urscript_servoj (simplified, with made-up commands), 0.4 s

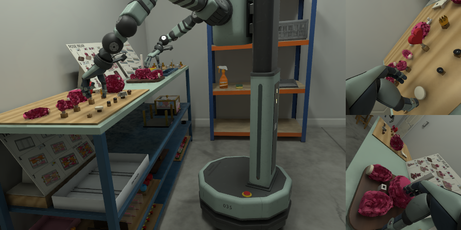R joints 101 7 8 47 -40 -33 -48, 639 -82 864, 5 9 -99, 33 94 11, 81, tips 13 -11 103, 18 89 104, 3 89 106, -11 90 102. L joints 142 59 -56 74 -37 -11 -35, 334 692 854, 1 0 -100, -94 -35 0, 48, tips 13 -9 105, 20 -69 105, 6 -69 106, -8 -34 55. Torso joints 705. Base. Camera -397 1315 1026, 52 -80 -28, -85 -53 -7
right: servoj([1.7547, 0.1168, 0.1421, 0.8259, -0.6949, -0.5839, -0.8444])
right: rq_move(0)
right: set_thumb([0.013, -0.011, 0.103])
right: set_index([0.018, 0.089, 0.104])
right: set_middle([0.003, 0.089, 0.106])
right: set_ring([-0.011, 0.090, 0.102])
left: servoj([2.4804, 1.0353, -0.9808, 1.2838, -0.6414, -0.1939, -0.6040])
left: rq_move(104)
left: set_thumb([0.013, -0.009, 0.105])
left: set_index([0.020, -0.069, 0.105])
left: set_middle([0.006, -0.069, 0.106])
left: set_ring([-0.008, -0.034, 0.055])
set_torso([0.705])
set_base([0.000, 0.000, 0.0000])

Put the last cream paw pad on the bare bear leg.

right: servoj([1.7335, 0.1042, 0.1388, 0.8020, -0.6747, -0.6120, -0.8379])
right: set_thumb([0.013, -0.010, 0.103])
right: set_middle([0.004, 0.083, 0.107])
left: servoj([2.4322, 1.0658, -0.9216, 1.2548, -0.6132, -0.1916, -0.6103])
left: rq_move(103)
set_base([0.000, 0.000, 0.0003])
